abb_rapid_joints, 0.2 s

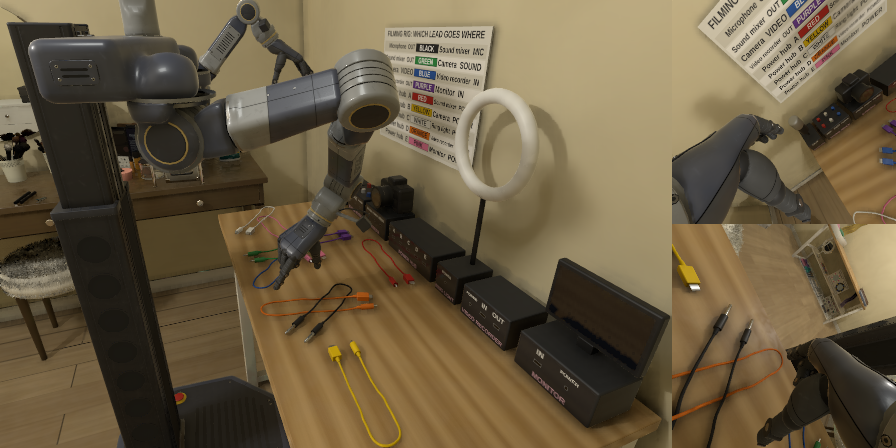R joints 18 101 -134 99 -47 67 21, 282 -116 66, -8 24 -97, -89 -45 -4, 72, tips 15 -12 123, 15 105 124, 6 43 75, -10 40 66, -21 39 60. L joints 86 90 -41 100 90 -102 12, 389 414 414, 0 0 -100, -100 0 0, 96, tips 15 12 123, 21 -106 124, 4 -106 125, -13 -107 122, -28 -104 102. Torso joints 578. Base. Camera 131 -900 567, 27 87 -43, 96 -29 0
T_ROB_R: MoveAbsJ [17.6,100.7,-134.1,99.1,-46.5,66.6,21.2], vmax, fine, tool0;
T_ROB_R: g_MoveTo 71.7;
T_ROB_R: Set_thumb [15.1,-12.3,123.0];
T_ROB_R: Set_index [15.0,105.4,123.7];
T_ROB_R: Set_middle [6.2,43.4,74.5];
T_ROB_R: Set_ring [-9.6,40.3,66.3];
T_ROB_R: Set_little [-21.3,39.1,60.1];
T_ROB_L: MoveAbsJ [86.3,89.7,-41.1,99.9,89.6,-102.2,12.4], vmax, fine, tool0;
T_ROB_L: g_MoveTo 96.0;
T_ROB_L: Set_thumb [15.0,12.0,123.1];
T_ROB_L: Set_index [21.1,-105.6,124.2];
T_ROB_L: Set_middle [4.0,-106.2,125.3];
T_ROB_L: Set_ring [-12.6,-106.9,121.5];
T_ROB_L: Set_little [-28.2,-104.4,102.2];
Set_torso [578.1];
Set_base [0.0,0.0,0.0];

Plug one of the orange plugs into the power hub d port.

T_ROB_R: MoveAbsJ [14.8,98.7,-132.8,100.1,-59.8,72.9,24.2], vmax, fine, tool0;
T_ROB_R: Set_thumb [14.9,-11.9,123.1];
T_ROB_R: Set_index [15.4,105.7,124.2];
T_ROB_R: Set_middle [6.2,43.4,74.8];
T_ROB_R: Set_ring [-9.7,40.4,66.2];
T_ROB_R: Set_little [-21.2,39.2,60.1];
T_ROB_L: MoveAbsJ [86.5,89.1,-41.5,100.4,89.3,-101.9,12.3], vmax, fine, tool0;
Set_torso [582.1];
Set_base [-0.1,0.1,0.0];
